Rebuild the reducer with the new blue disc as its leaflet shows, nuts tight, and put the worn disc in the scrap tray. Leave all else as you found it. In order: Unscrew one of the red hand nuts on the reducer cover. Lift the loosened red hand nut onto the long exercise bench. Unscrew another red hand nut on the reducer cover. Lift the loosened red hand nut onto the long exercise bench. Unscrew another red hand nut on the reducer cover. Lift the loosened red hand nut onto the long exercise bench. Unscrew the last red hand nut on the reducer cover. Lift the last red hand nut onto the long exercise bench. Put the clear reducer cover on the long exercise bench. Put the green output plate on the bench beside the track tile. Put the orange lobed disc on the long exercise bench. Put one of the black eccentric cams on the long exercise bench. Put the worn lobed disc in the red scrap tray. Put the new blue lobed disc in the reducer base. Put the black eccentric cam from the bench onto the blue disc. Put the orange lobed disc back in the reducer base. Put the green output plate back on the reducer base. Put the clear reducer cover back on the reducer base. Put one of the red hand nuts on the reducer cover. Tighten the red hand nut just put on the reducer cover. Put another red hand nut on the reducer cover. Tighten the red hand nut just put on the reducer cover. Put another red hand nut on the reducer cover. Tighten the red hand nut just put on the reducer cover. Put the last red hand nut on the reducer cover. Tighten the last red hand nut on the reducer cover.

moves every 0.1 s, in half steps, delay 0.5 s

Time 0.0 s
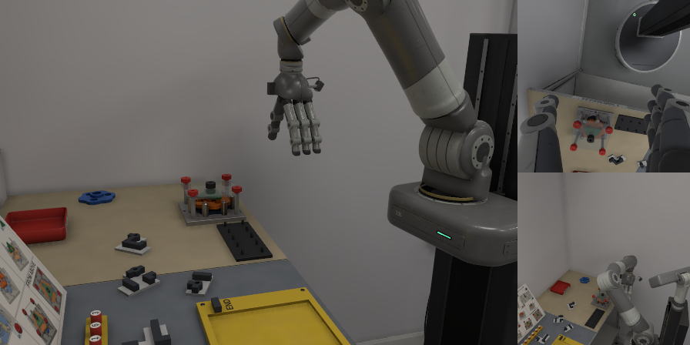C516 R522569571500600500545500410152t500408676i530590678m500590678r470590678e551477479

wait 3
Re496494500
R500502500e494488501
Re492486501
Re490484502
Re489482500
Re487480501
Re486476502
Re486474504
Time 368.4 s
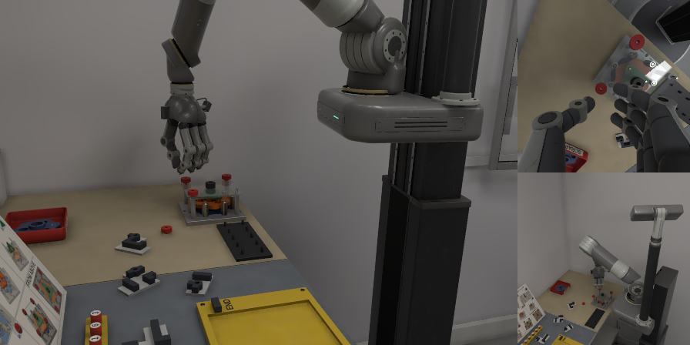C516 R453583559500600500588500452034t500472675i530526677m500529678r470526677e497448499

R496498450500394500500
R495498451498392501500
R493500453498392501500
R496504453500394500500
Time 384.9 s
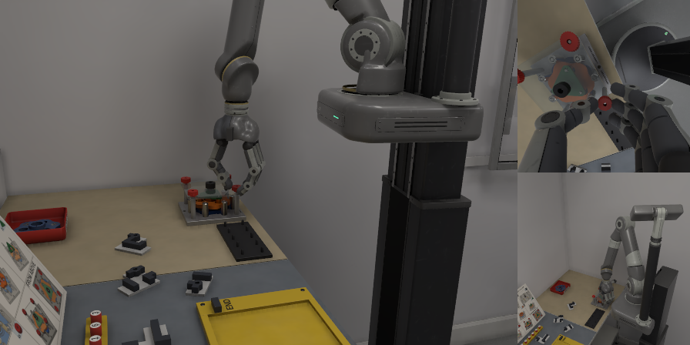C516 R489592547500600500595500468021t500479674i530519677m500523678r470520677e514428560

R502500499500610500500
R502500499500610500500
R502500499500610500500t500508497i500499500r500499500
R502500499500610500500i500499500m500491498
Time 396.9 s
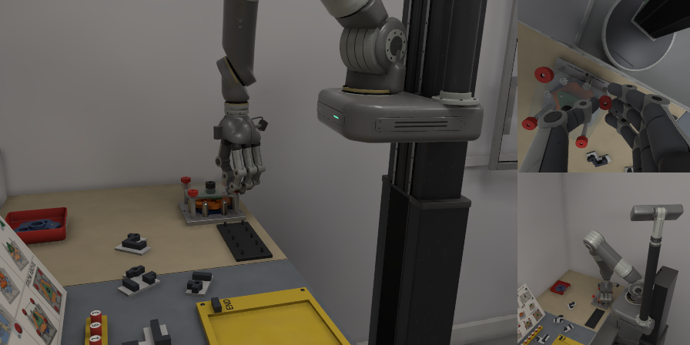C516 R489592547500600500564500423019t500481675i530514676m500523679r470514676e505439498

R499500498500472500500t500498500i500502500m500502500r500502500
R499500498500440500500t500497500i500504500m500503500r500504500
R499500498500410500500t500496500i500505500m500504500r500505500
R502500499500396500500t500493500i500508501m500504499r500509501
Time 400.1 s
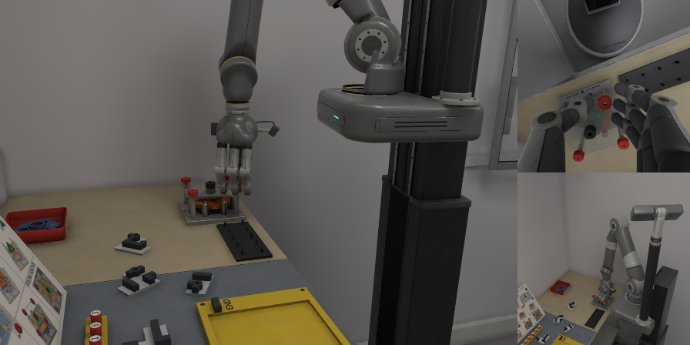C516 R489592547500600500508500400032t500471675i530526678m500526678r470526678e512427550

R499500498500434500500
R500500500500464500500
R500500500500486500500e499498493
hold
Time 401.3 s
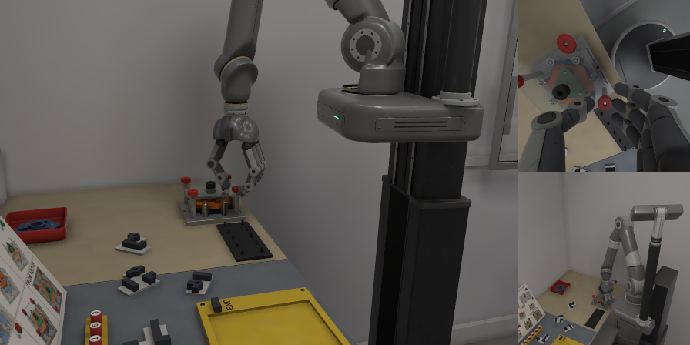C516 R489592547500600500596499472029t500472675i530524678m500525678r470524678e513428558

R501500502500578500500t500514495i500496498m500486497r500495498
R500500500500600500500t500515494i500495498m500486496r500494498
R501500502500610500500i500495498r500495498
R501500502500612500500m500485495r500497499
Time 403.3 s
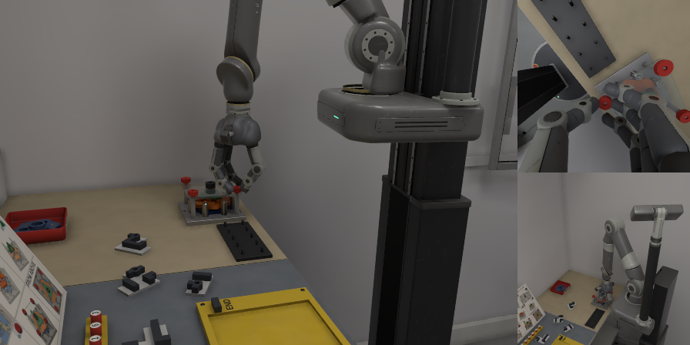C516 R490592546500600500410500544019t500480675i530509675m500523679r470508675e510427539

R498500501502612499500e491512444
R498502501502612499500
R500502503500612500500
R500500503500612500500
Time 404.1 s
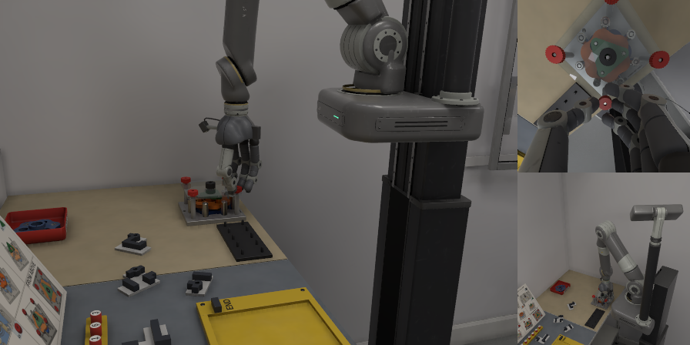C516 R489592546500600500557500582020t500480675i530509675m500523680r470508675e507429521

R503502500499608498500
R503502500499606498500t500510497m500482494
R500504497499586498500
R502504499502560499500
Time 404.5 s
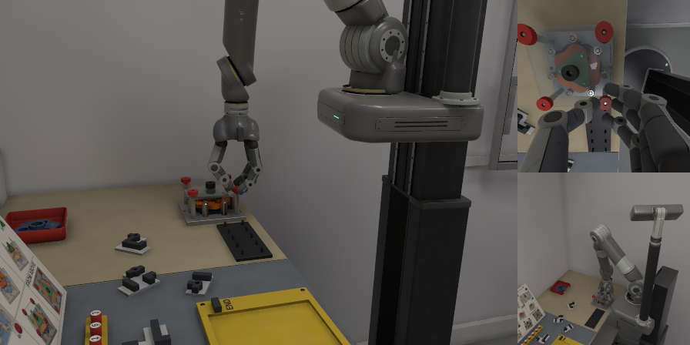C516 R488592547499600500600501501018t500482674i530509675m500523680r470508675e506434508

R503504500502532499500
R503504500499510498500
hold
hold
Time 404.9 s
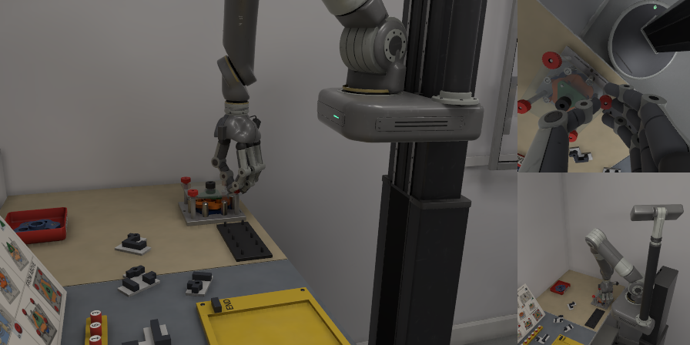C516 R488592547499600500577500437017t500483674i530509675m500523680r470508675e506437501

Rt500505498m500488496
R503502500t500501500m500498500
Rt500499500i500501500m500501500r500501500
R502500499t500497500i500503500m500502500r500503500
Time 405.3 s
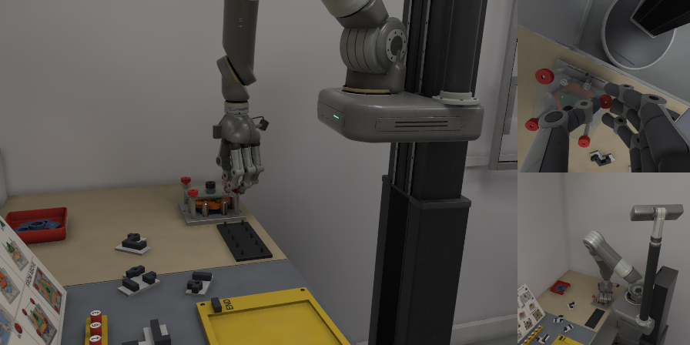C516 R488592547500600500563500422017t500483674i530509675m500524680r470508675e506439498

Rt500496500i500505500m500503499r500505500
R503498500t500493500i500509501m500505499r500510501
R503488500t500482501i500519502m500511498r500520502
R503476500500500500500t500476501i500525502m500517498r500528502
R502458499t500472501i500530502m500522499r500531502
R500442500500496500500i500523501m500515500r500523501
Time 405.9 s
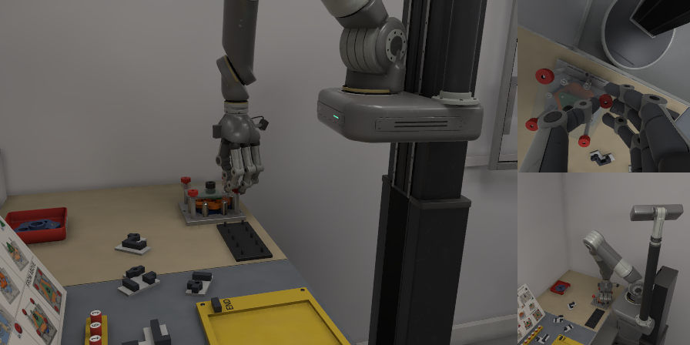C516 R488592547500600500563500422022t500481674i530511675m500526680r470509675e506439498

R498440504500476500500t500488500
R495448507502452499500
R491464511502430499500
R491478513502416499500
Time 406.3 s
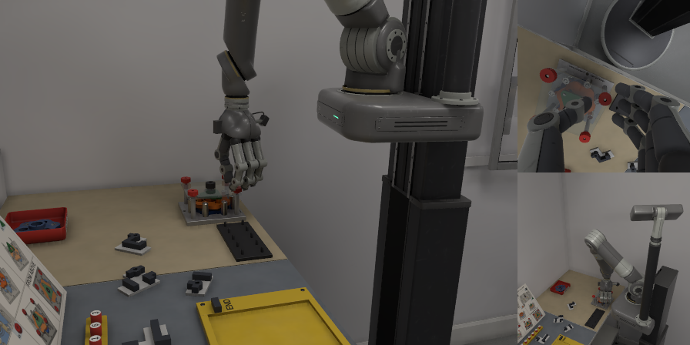C516 R489588547500600500563500422052t500463675i530532677m500539678r470532678e508436498

R491486513500412500500r500501500
R491488513500412500500
R492490512500414500500
R491494511500414500500
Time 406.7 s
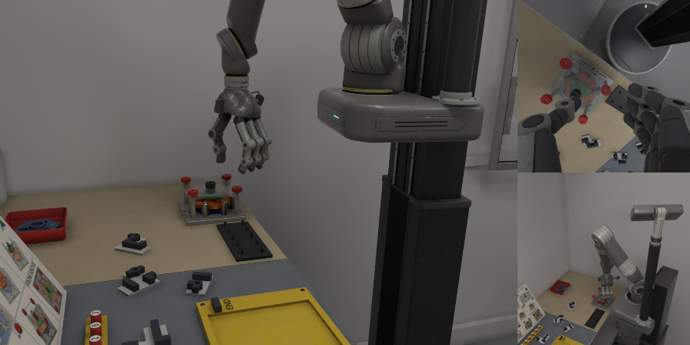C516 R488575548500600500585500447079t500448676i530550678m500550678r470550678e522425502

R492496512500414500500
R492496512500420500500
R494496508500450500500
hold
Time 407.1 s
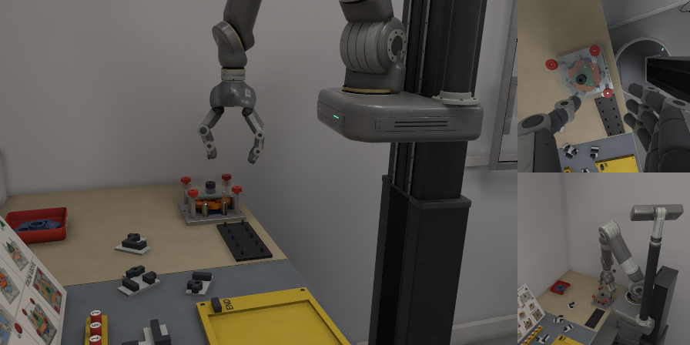C516 R486572551500600500600500504079t500448676i530550678m500550678r470550678e524422510

hold
hold
hold
R500500500500500500500
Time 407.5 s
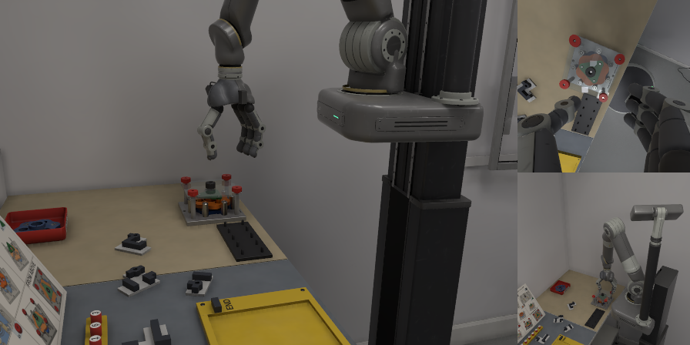C516 R484571553500600500578500563079t500448676i530550678m500550678r470550678e525419519

hold
hold
hold
hold
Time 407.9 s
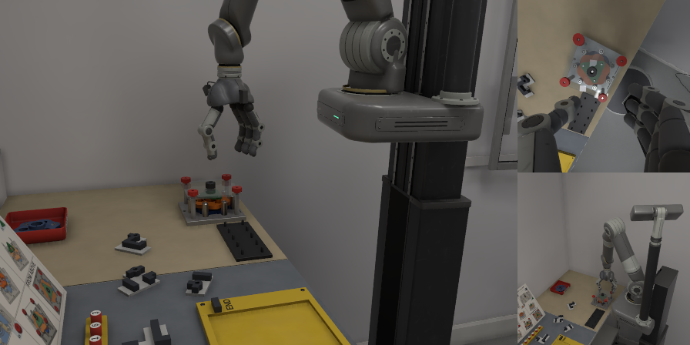C516 R484571553500600500578500563079t500448676i530550678m500550678r470550678e525419519

hold
hold
hold
hold
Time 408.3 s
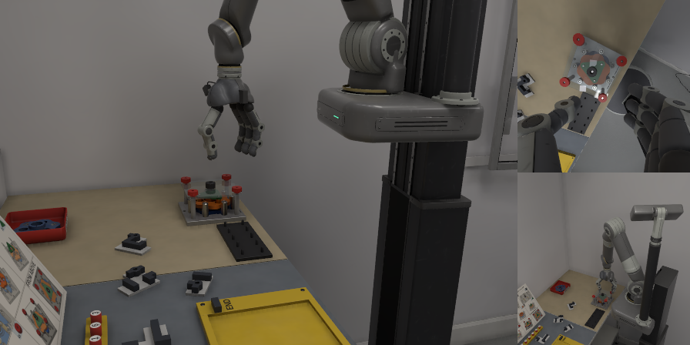C516 R484571553500600500578500563079t500448676i530550678m500550678r470550678e525419519

hold
hold
hold
hold
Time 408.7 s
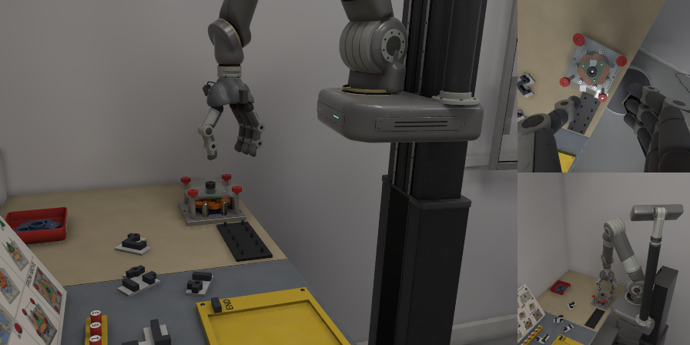C516 R484571553500600500578500563079t500448676i530550678m500550678r470550678e525419519

done
